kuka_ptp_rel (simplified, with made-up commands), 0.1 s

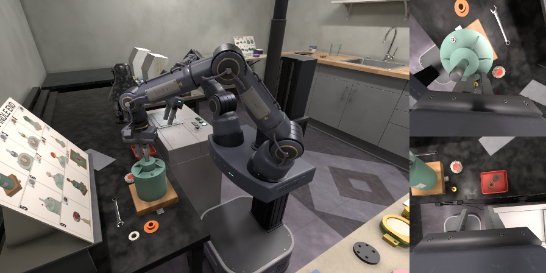R joints 87 41 123 134 -65 78 57, 336 -241 953, 38 0 -93, 0 -100 0, 48. L joints -41 51 -14 72 -7 70 87, 501 -48 916, -1 1 -100, 80 -60 -1, 13. Torso joints 440. Base. Camera 609 622 1366, -41 -77 -49, -88 48 0

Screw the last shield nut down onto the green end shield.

R: PTP_REL {A1 -0.02, A2 0.01, A3 -0.06, A4 -0.02, A5 -0.02, A6 -0.01, A7 -0.03}
L: PTP_REL {A1 -1.65, A2 0.62, A3 -2.90, A4 -0.32, A5 2.26, A6 0.31, A7 10.63}
